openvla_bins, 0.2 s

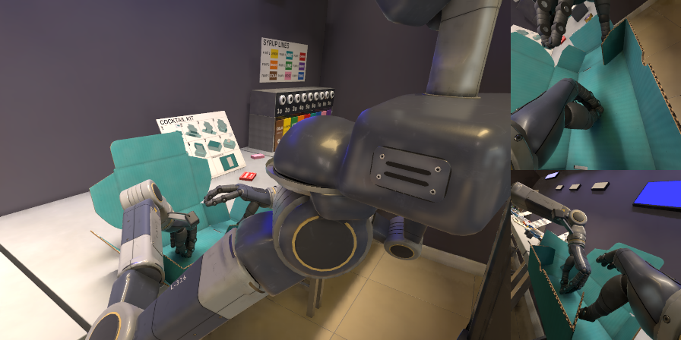R -87 125 856, -78 63 -4, -55 -71 -43, 96, tips 15 -8 123, 21 106 124, 4 106 125, -13 106 121, -28 103 103. L -181 217 831, -2 93 37, -37 34 -86, 0, tips 15 -48 122, 22 -52 125, 6 -49 124, -13 -51 122, -27 -53 109. Base. Camera 1368, 4 -95 -31

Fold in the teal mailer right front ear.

128 128 128 128 128 128 255 128 128 128 128 128 128 128 128 128 128 128 128 128 128 128 128 128 128 128 128 128 0 128 128 128 128 128 128 128 128 128 128 128 128 128 128 128 128 128 128
